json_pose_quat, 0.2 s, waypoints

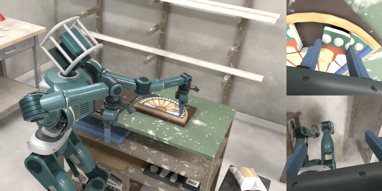R 322 -264 1137, 0 0 -100, 0 -100 0, 110. L 575 420 884, 1 1 -100, 22 -98 0, 46. Base. Camera 606 -1356 1965, -13 86 -50, 98 20 8
{"right": {"position": [0.322, -0.264, 1.137], "rotation": [0.001, -1.000, 0.000, 0.000], "gripper": 0.110}, "left": {"position": [0.575, 0.420, 0.884], "rotation": [0.002, -0.994, -0.111, -0.003], "gripper": 0.046}, "base": [0.000, 0.000, 0.000]}

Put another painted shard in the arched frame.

{"right": {"position": [0.321, -0.265, 1.137]}, "left": {"position": [0.576, 0.419, 0.878], "rotation": [0.001, -0.993, -0.116, 0.002], "gripper": 0.036}}
